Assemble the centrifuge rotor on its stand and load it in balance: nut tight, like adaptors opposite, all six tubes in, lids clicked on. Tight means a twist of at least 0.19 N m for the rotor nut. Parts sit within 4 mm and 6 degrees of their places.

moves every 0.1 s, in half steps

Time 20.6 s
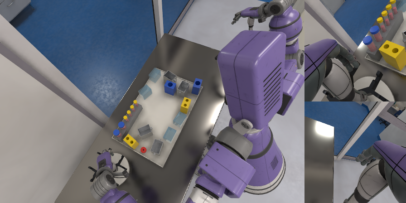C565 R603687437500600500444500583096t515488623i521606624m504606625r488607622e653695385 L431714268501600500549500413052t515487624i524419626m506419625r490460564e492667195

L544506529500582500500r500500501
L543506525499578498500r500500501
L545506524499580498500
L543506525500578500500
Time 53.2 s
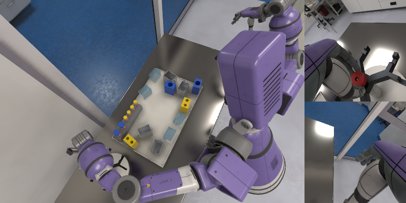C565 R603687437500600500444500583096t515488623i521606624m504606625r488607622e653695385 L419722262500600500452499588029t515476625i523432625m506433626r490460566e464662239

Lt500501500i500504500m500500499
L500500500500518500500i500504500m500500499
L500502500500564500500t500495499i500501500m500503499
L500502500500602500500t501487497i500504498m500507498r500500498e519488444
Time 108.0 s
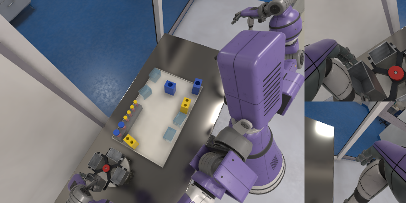C565 R603687437500600500444500583096t515488623i521606624m504606625r488607622e653695385 L409705246511599495587489452064t515493625i524414626m506414625r490458556e487670200

L494508502
L492508502
L494508502
L498508501
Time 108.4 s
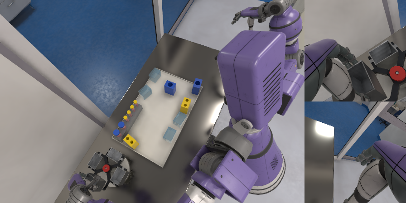C565 R603687437500600500444500583096t515488623i521606624m504606625r488607622e653695385 L407707246511599495587489452064t514493625i524414626m506414625r490458556e486669200

L502508499503500503500
L505506496505500509500
L507504496505500509500
L505502496
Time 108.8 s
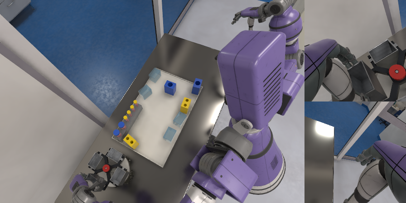C565 R603687437500600500444500583096t515488623i521606624m504606625r488607622e653695385 L408709246506600498587493452064t514493625i524414626m506414625r490458556e489671198

hold
L501500502501500502500
hold
hold
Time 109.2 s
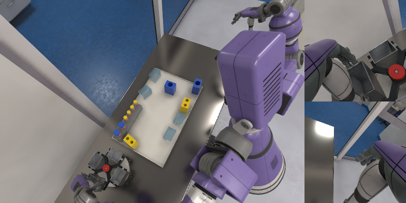C565 R603687437500600500444500583096t515488623i521606624m504606625r488607622e653695385 L409709246505600498588495452064t514493625i524414626m506414625r490458556e490671197

L505522496504498505500
L510546497507496510500e530524481
L512556498
L509550503503498503500
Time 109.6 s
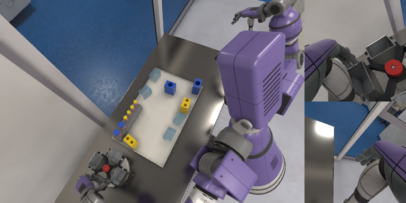C565 R603688437500600500444500583096t515488623i521606624m504606625r488607622e653695385 L410717246501600502588500453064t514493625i524414626m506414625r490458556e494675194

L504538501
L502524499
hold
L500502500
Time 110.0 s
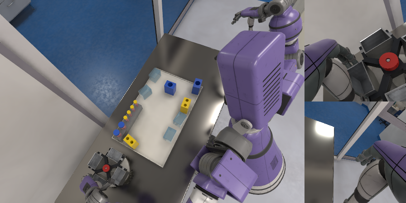C565 R603687437500600500444500583096t515488623i521606624m504606625r488607622e653695385 L410723246500600502589501454064t514493625i524414626m506414625r490458556e495675194

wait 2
Lt502485499i499507500m500508499
Lt501500500i500501500m500501500
Lt500501500i500499500m500499500
L502492501t500501500i500498500m500498500
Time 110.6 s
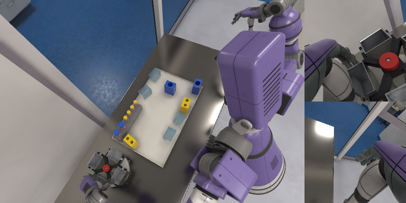C565 R603687437500600500444500583096t515488623i521606624m504606625r488607622e653695385 L410723246500600502589501454067t514495624i524413626m506413625r490458556e495675194

L506470505t500501500i500498500m500498500
L510452512t500502500i500497500m500497500
L522452533t500504500i500495500m500495500r500501504
L537466556t501504500r500502506
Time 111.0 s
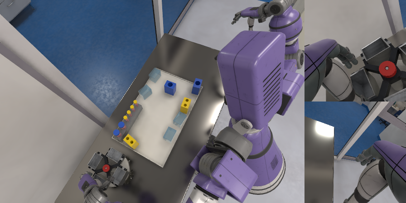C565 R603687437500600500444500583096t515488623i521606624m504606625r488607622e653695385 L413715249500600502589501454073t514498624i524409626m506409625r490458557e495674194

L554484582r500502506
L565500600r500501506e485496513
L569506607i500499500e476494518
L570504609
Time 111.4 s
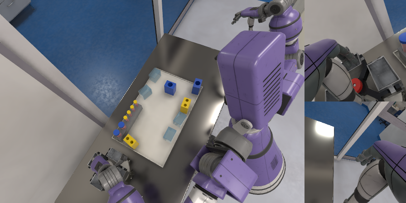C565 R603687437500600500444500583096t515488623i521606624m504606625r488607622e653695385 L426713269500600502589501454078t515500624i524407626m506407625r490460565e492673196

L570508602r500500501
L573508604
L571506604
L570504609
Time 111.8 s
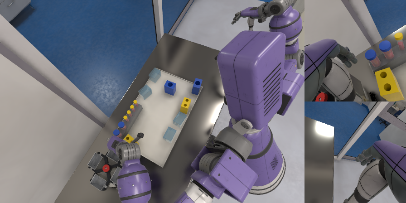C565 R603687437500600500444500583096t515488623i521606624m504606625r488607622e653695385 L440715288500600502589501454079t515500624i524406626m506407625r490460565e482668205

L567504605499500498500e433458589
L567506605
L569506607500500500500
L571510606
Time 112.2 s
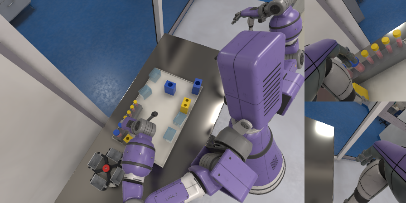C565 R603687437500600500444500583096t515488623i521606624m504606625r488607622e653695385 L456716314500600501589500454079t515500624i524406626m506407625r490460565e468660227

L571506604500500500500e461474637
L573506604e473476640
L573506604500500500500e488478643
L571506604e500488640
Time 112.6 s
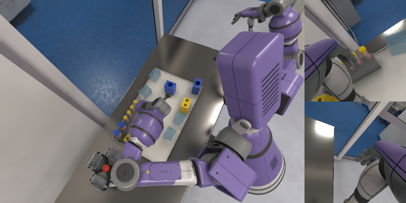C565 R603688437500600500444500583096t515488623i521606624m504606625r488607622e653695385 L472718336500600500589500454079t515500624i524406626m506407625r490460565e462655257

L569502605e513492636
L573510604e526500636
L573500606e538498628
L574508603500500500500e547508622
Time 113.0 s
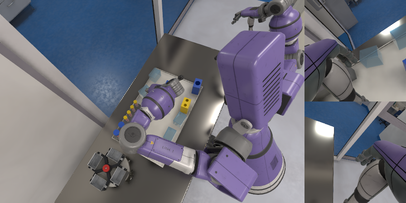C565 R603687437500600501444500583096t515488623i521606624m504606625r488607622e653695385 L487718359500600500589500454079t515500624i524406626m506407625r490460565e467653286

L573512599e555516615
L569516592e556516598
L551520573e549520575
L533524549e536520550
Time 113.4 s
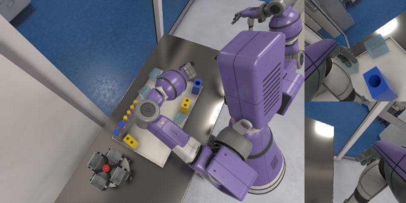C565 R603688437500600500444500583096t515488623i521606624m504606625r488607622e653695385 L500721376500600499589500455079t515500624i524406626m506407625r490460565e479657307

L513516523
hold
hold
L499500498
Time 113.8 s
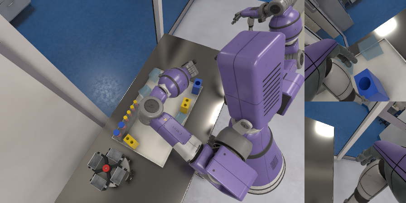C565 R603687437500600500444500583096t515488623i521606624m504606625r488607622e653695385 L503724381500600500589500455079t515500624i524406626m506407625r490460565e481659310

hold
hold
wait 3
L500522500t500498500m500501500
L501542502t500493501i500502500m500503500r500499499
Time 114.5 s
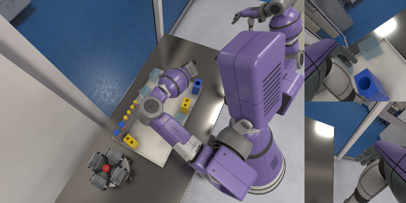C565 R603687437500600500444500583096t515488623i521606624m504606625r488607622e653695385 L503726381500600500589500455078t515500624i524406626m506407625r490460565e481660310

L501548502t500499500i500501500m501500500r500500501
L498540501t500502500m500499500r500500501
L498522501
L499508498m500499500
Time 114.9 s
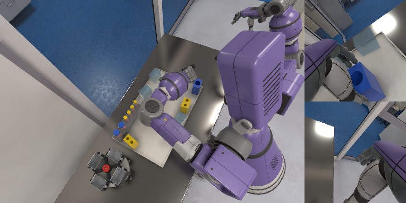C565 R603687437500600500444500583096t515488623i521606624m504606625r488607622e653695385 L503734381500600500589500455077t515499625i524407626m506407625r490460566e482665311

hold
L500500500
Lt500499500i500502500m500503500
Lt500497500i500504500m500505500
Lm500505500
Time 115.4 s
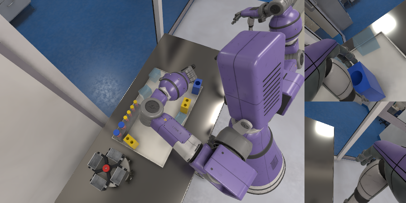C565 R603687437500600500444500583096t515488623i521606624m504606625r488607622e653695385 L503734381500600500589500455076t515499625i524408626m506408625r490460566e482665311

Lt500497500i500504500m500505500
Lt500497500i500504500m500505500
Lt500497500i500504500m500505500
Lt500497500i500504500m500505500
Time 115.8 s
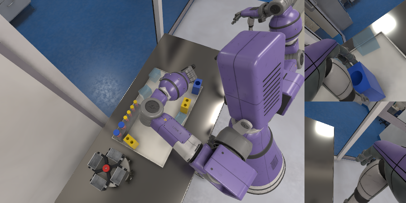C565 R603687437500600500444500583096t515488623i521606624m504606625r488607622e653695385 L503734381500600500589500455065t515495625i524414626m506415625r490460566e482665311

Lt500497500i500504500m500499500
Lt500497500i500504500m500498500
Lt500497500i500505500
Lt500497500i500502500m500503500
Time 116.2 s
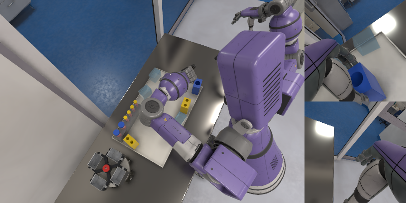C565 R603687437500600500444500583096t515488623i521606624m504606625r488607622e653695385 L503734381500600500589500455061t515493625i524418626m506415625r490460566e482665311

Lt501485499i499507499m500509499r500499498
Lt502474497i499512499m500514498r500500497
Lt502471496i499514498m500513497r500500497
Lt502470495i499517498m500515497r500500497
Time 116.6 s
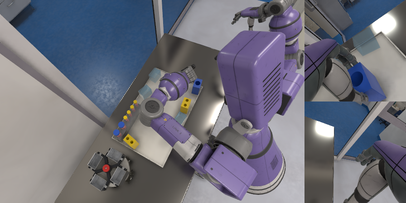C565 R603687437500600500444500583096t515488623i521606624m504606625r488607622e653695385 L503734381500600500589500455057t515491625i524419626m506419625r490460564e482665311

L499494498r500500497
L496472493r500500497e496476493
L489448483t502470495r500500497
L471442459
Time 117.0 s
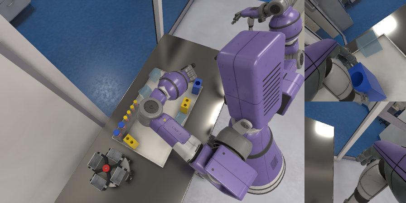C565 R603687437500600500444500583096t515488623i521606624m504606625r488607622e653695385 L502729379500600500589500454056t515491625i524419626m507419625r490460560e480661309

L449448434r500499497
L432458412e444464402
L424466398e445470385
L423468396r500499499e452478374
